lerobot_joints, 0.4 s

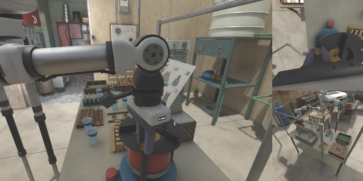R joints 50 97 -87 74 -84 94 -19, 840 -135 224, 1 0 -100, -68 73 0, 25. Torso joints 689. Base. Camera 885 -407 471, -24 91 -35, 97 26 2
{"j1.pos": 49.8, "j2.pos": 96.9, "j3.pos": -87.1, "j4.pos": 73.6, "j5.pos": -84.3, "j6.pos": 94.4, "j7.pos": -18.9, "grip.pos": 23, "t1.pos": 688.5, "forward.pos": 0.0, "left.pos": 0.0, "turn_left.pos": 0.0}

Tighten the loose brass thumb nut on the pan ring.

{"j1.pos": 49.8, "j2.pos": 98.3, "j3.pos": -89.1, "j4.pos": 73.5, "j5.pos": -82.7, "j6.pos": 93.1, "j7.pos": 36.1, "grip.pos": 0, "t1.pos": 688.4, "forward.pos": 0.0, "left.pos": 0.1, "turn_left.pos": 0.0}
